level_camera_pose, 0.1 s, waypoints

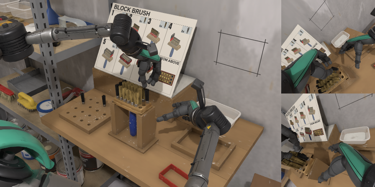R 86 545 756, -79 47 39, 52 17 84, 96, tips 15 -12 123, 21 106 124, 4 106 125, -13 107 122, -28 104 102. L 19 446 785, -7 100 3, -72 -3 -69, 12, tips 15 -33 125, 24 -61 125, 6 -61 125, -10 -41 65, -22 -39 59. Base. Camera 692, -1 53 85, 100 1 0
R522636439421547539552517584096t500500500i500500500m500500500r500500500l500500500 L505611446493600503428497431012t500500500i500500500m500500500r500500500l500500500 B500500500

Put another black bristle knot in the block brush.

R521636439 L497609453493600503428497431026t500507500i500493500m500493500l501500499
